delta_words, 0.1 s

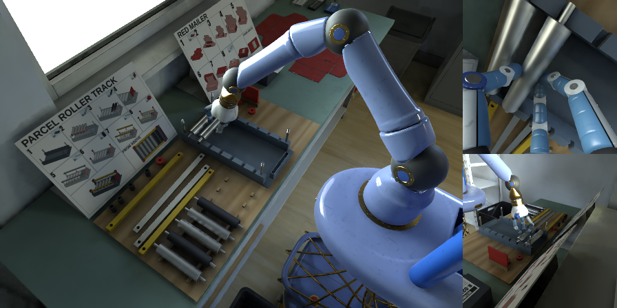R -44 835 768, -22 96 18, 79 29 -54, 15, tips 0 -35 146, 4 3 146, -5 3 146. Base. Camera 900, 0 79 61, 100 0 0

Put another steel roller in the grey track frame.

R down 7 near 1 tipaway 1 open 14t500526490i469482471m531482472 B500500500
